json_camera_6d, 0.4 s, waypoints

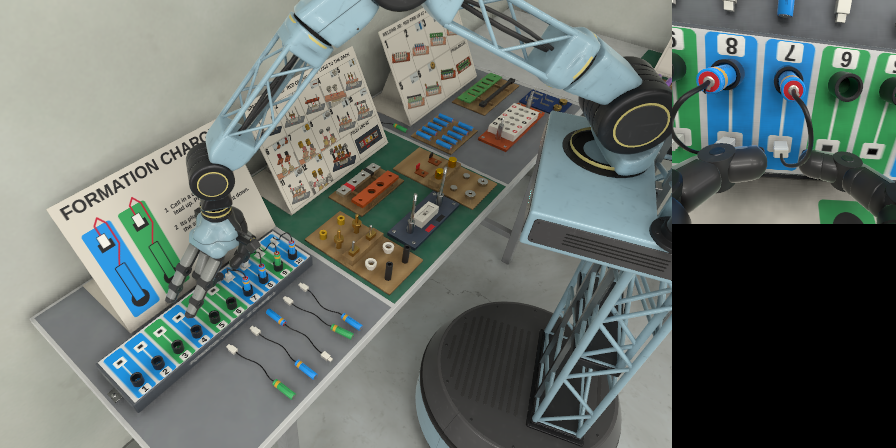R -239 107 1113, -4 74 68, -60 52 -60, 24, tips 0 -26 157, 30 125 157, 0 22 160, -30 124 157. Base. Camera 915, 1 -71 -70
{"arm": {"position": [-0.239, 0.107, 1.113], "rotation": [0.797, 0.430, -0.425, -0.603, 0.524, -0.601], "gripper": 0.024, "thumb": [0.000, -0.026, 0.157], "index": [0.030, 0.125, 0.157], "middle": [0.000, 0.022, 0.160], "ring": [-0.030, 0.124, 0.157]}, "base": [0.000, 0.000, 0.000]}

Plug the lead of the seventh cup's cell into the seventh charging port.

{"arm": {"position": [-0.239, 0.092, 1.100], "rotation": [0.796, 0.430, -0.425, -0.604, 0.524, -0.601], "gripper": 0.024, "thumb": [0.000, -0.025, 0.159], "index": [0.030, 0.125, 0.157], "middle": [0.000, 0.022, 0.160], "ring": [-0.030, 0.125, 0.157]}, "base": [0.000, 0.000, 0.000]}
